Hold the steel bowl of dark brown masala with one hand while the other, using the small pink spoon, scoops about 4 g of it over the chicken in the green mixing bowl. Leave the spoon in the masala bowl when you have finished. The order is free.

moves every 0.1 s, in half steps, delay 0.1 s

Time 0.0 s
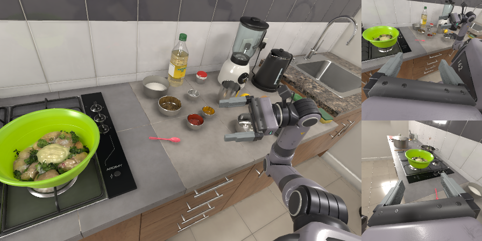C543 R540587347404528499489468594094e613641355 L505578235502533594600505496094e488624154

hold
R497506507498502499500 L498504506500502500500
R495514517497504497500 L497510514497504501491
R489528539496508494500 L494522532495510502500
R482544562492514493500 L488534551495518502492
R477558579489518489500 L484544569493522502500
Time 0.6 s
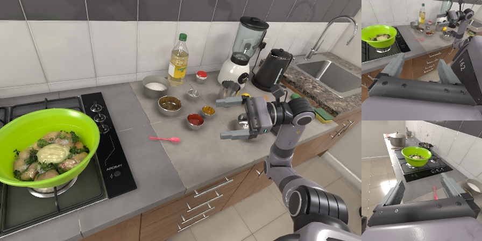C543 R539591353405530502493471595094e613643353 L504581240507535593599506490076e488625156

R476566589485522488500 L480550578492526503491
R475568596485524488500 L480554583491528505500
R475570596486524486500 L479556582491528505492
R477568596486524486500 L479556582491526505500
R479566597484526485494 L479556582490526505491
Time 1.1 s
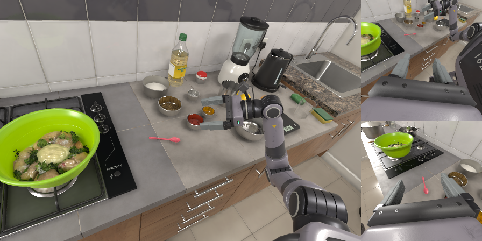C543 R531610380411543517511484598094e616646350 L498596263530543585593507464060e488631174

R478566599484528485500 L479554582489528506500
R480564600483528483472 L477554581491528505492
R483558599483530483500 L477554579491526505500
R485552597483532483479 L477554579491526505493
R486546596482532484500 L477550575491526505500
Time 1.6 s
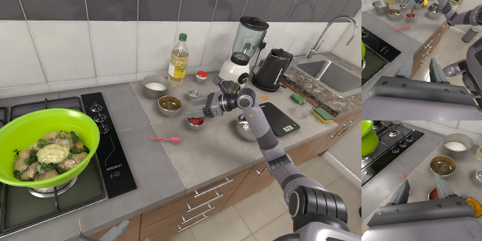C543 R526626405425560530534496594045e614638356 L492611285548552571580507441036e488626193

R489540593481532484492 L479546569491524505500
R492532587481532482500 L483534554494516504500
R492522581481530482500e479402543 L489522534497510503500
R495512567486526486500e482400536 L492512516497506501500
R501504552491522490500e479432522 L495504507499502502503
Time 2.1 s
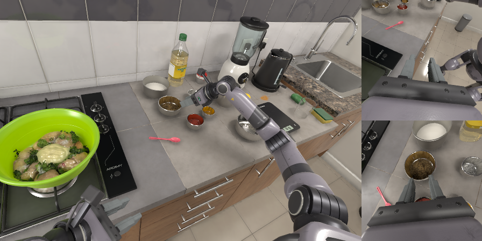C543 R523635427445576535557504582037e608617367 L489619297557557560570505429036e490618207

R502502539492518493500e467470513 L499498502
R499502534492514493500e454500508
R499502530493512495500e455508506
R498502523493510495500 L500500500500500500503
R499500514 L500498500500500500495
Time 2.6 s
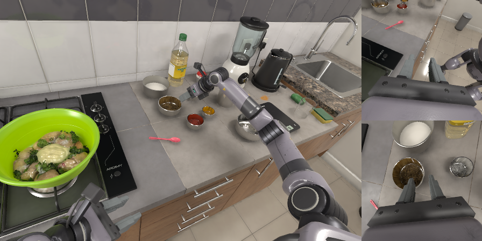C543 R524636436454581536568506573037e598615369 L489619297556557560570506429039e490618207

L500500500
R500500500
L500500500500500500505
L500500500
hold
hold
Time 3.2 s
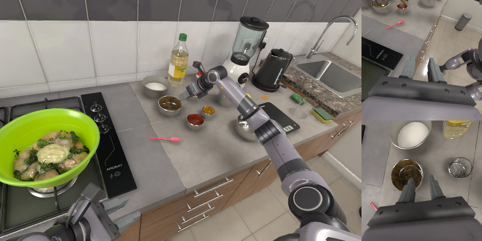C543 R523636436455582536568505573037e597615369 L489619297556557560570506429034e490618207

hold
R492508503500500500503
R486518507500500500496
R477534510
R471544514501500498494
R471544514501500498504
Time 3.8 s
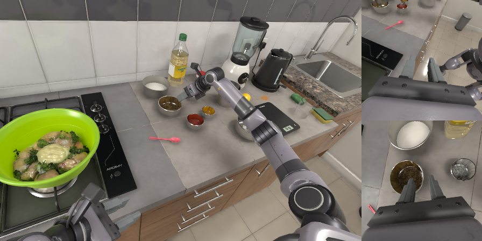C543 R521640438455582536568506573037e593617369 L489619297556557560570506429034e490618207

R477538515500500500490
R486528509
R493518506
R497508503
hold
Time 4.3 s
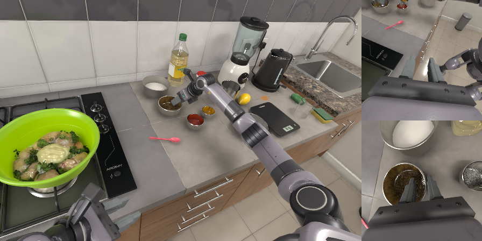C543 R515649441455582536568505573027e585620367 L489619297556557560570506429034e490618207

R500500500500500500503
R500500500500500500473
hold
hold
hold
hold
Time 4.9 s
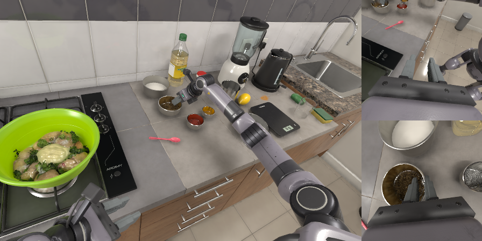C543 R515649441455582536568505573008e585619367 L489619297556557560570506429034e490618207

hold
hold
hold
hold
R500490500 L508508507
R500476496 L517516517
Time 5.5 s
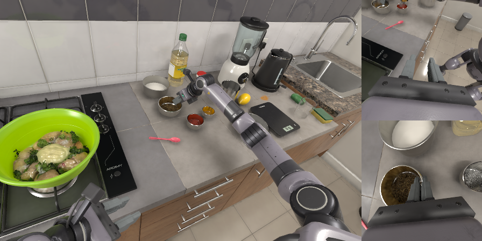C543 R515649441455582536568505573007e585619368 L489619297556557560570506429034e491618207

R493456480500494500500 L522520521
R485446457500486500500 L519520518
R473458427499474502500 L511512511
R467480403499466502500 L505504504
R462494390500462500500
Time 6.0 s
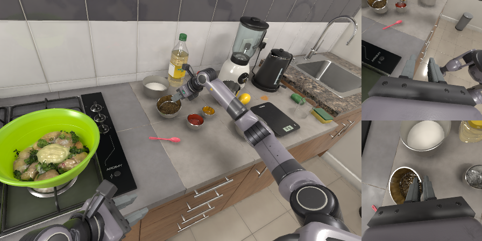C543 R511639430451582530558505581016e591618368 L493623301556557560570505429034e492620209

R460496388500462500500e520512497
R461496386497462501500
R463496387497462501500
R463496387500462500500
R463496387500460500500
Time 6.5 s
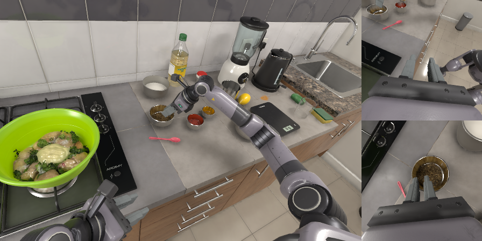C543 R501637400444582512527504596016e594620368 L493623301556557560570505429034e492620209

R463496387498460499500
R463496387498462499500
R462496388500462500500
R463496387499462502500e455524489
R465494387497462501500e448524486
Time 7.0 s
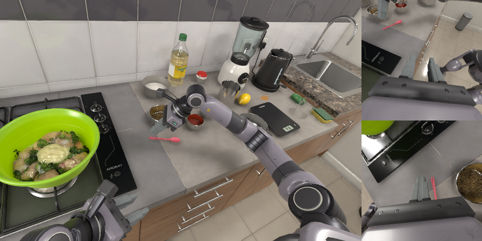C543 R492637370443582493493504600000e586625366 L493623301556557560570506429034e492620209

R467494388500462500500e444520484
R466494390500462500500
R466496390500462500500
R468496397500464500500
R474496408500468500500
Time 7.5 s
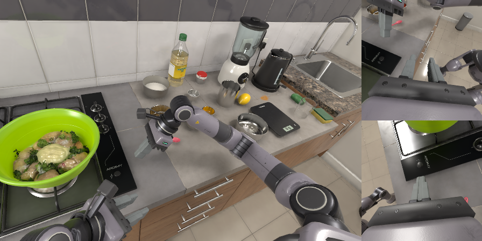C543 R483635340449582474459504591000e570629361 L493623301556557560570506429034e492620209

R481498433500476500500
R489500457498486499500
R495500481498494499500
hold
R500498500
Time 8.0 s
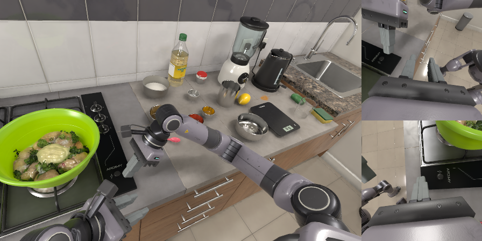C543 R480635327454582466446504584000e564630358 L493623301556557560570506429034e492620209

hold
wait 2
R504500512500504500500 L492492493
R508500529500510500514 L483484483
R517502554500520500507 L478478479
R526502577500530500510 L481480482
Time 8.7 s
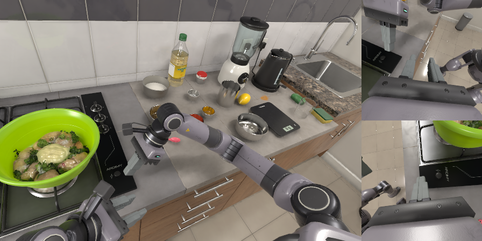C543 R481635331452582468450504586000e568629360 L491621299556557560570506429034e491619208

R534500595500536500500e560494522 L489488489
R536500600500538500514e563490520
R537502603500540500500e564488519
R536502605500540500504 L500500500
R536502605500540500500
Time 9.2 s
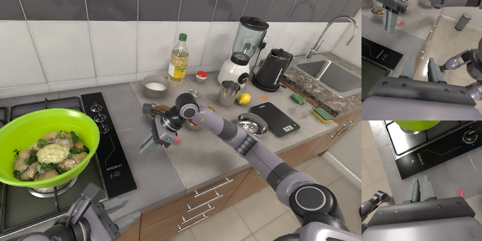C543 R490635357444582486482505598018e584626365 L489619297556557560570506429034e490618207

R538500605500540500504
R538500605500540500500
R539502603500540500505
R539502603500540500500
R541502604501540498504e525484503
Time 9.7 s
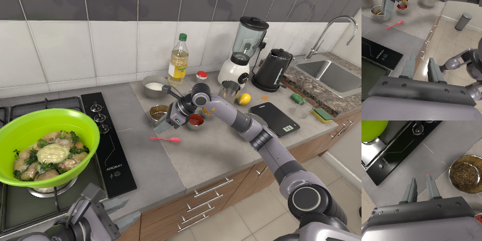C543 R498635382442582504514505599027e594621367 L489619297556557560570506429034e490618207

R541502604501540498500e516488502
R540502602500538500504e510490502
R537500596500536500500
R535500587503534499500
R524500563503526499500
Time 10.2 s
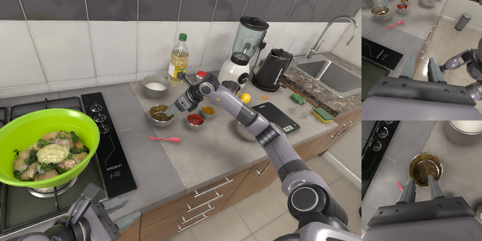C543 R509635411448582525550506586035e598617368 L489619297556557560570506429034e490618207

R515500538500516500500
R506500517
R502500505500502500504
hold
hold
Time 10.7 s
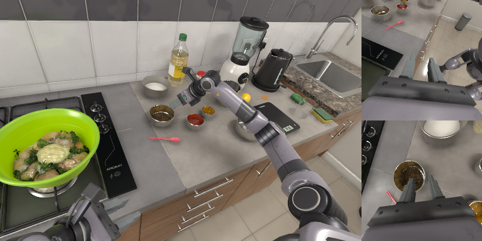C543 R512635419451582530559506581035e597617368 L489619297556557560570506429034e490618207

R500500500
R500500500500500500497
hold
hold
R495510502500500500506
R489520506501500498505
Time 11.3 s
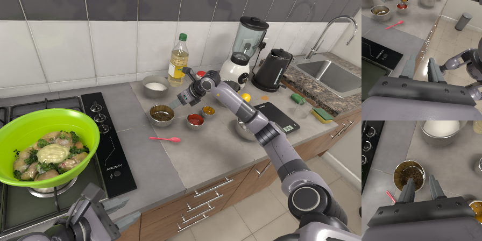C543 R512635419451582530559506581035e597617368 L489619297556557560570506429034e490618207

R482536512
R479544515
R477544515
R480538512500500500497
R486526507500500500507
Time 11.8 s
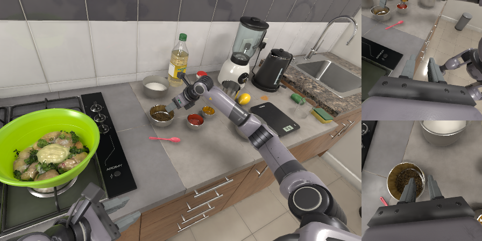C543 R507645422452582530559505581029e591622367 L489619297556557560570506429034e490618207

R491516505
R497508503
hold
hold
R500498500500500500470
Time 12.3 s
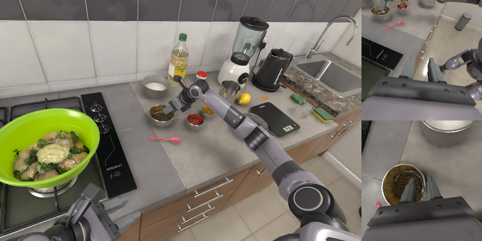C543 R506648423452582530559505581029e589622367 L489619297556557560570506429034e490618207

hold
hold
hold
hold
hold
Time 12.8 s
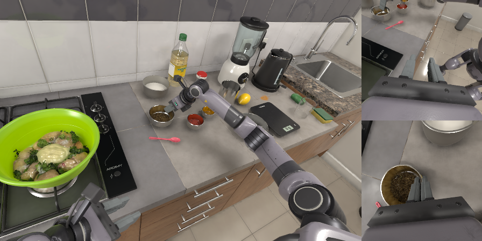C543 R506648423452582530559505581006e589622367 L489619297556557560570506429034e490618207

hold
hold
hold
hold
R500490500 L507508509
R498478495500498500500 L517518517e510514513
